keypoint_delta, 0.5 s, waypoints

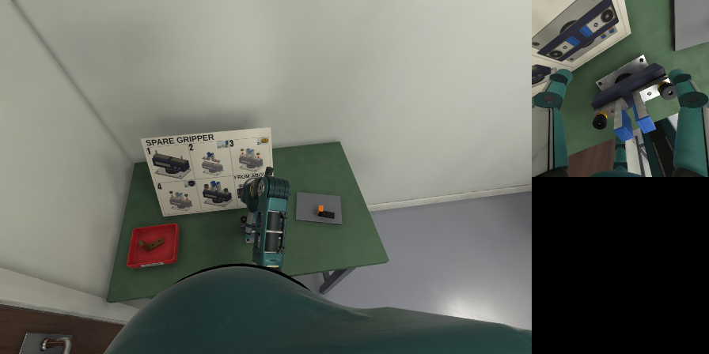R -24 740 365, 0 100 -1, 61 -1 -79, 148, tips 0 -85 153, 73 42 153, -73 42 153. Base. Camera 845, 0 82 57, 100 0 0

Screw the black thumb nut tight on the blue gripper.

R499500470500498502500500502t500500500i499500500m500500500 B500500500
